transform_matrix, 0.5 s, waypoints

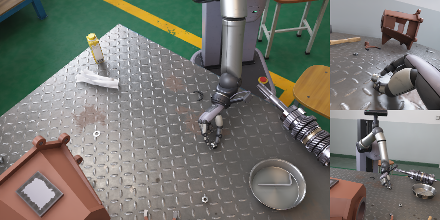R 624 -221 18, 74 0 -67, 27 -92 29, 10, tips 13 24 104, 13 55 105, 6 37 54, -8 34 49. Camera 1156 -351 930, -59 -1 -80, 9 99 -8
matrix: 0.617 0.270 0.739 0.624 0.397 -0.918 0.004 -0.221 0.679 0.291 -0.674 0.018; gripper: 0.010; thumb: 0.013 0.024 0.104; index: 0.013 0.055 0.105; middle: 0.006 0.037 0.054; ring: -0.008 0.034 0.049

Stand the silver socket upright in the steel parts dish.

matrix: 0.617 0.270 0.739 0.624 0.397 -0.918 0.004 -0.221 0.679 0.291 -0.674 0.025; gripper: 0.000; thumb: 0.013 0.031 0.102; index: 0.014 0.048 0.103; middle: 0.006 0.038 0.053; ring: -0.009 0.036 0.047
